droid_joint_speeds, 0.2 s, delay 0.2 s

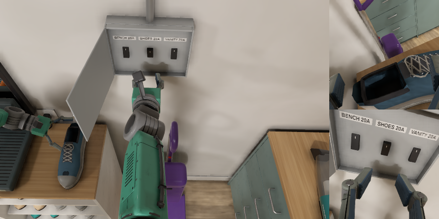R joints 157 -5 26 86 27 5 148, 676 -2 1383, 88 41 -25, 42 -91 0, 40. L joints 130 44 6 98 43 -47 35, 540 326 994, 31 -84 -45, -95 -26 -16, 116. Torso joints 346. Camera 256 -229 1908, 53 21 -82, 42 -91 4

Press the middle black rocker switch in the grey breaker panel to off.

[0.00, 0.02, 0.02, 0.02, -0.02, 0.04, -0.02, 0.28, 0.01, 0.00, 0.00, 0.01, 0.00, 0.01, 0.00, 0.00, 0.000]
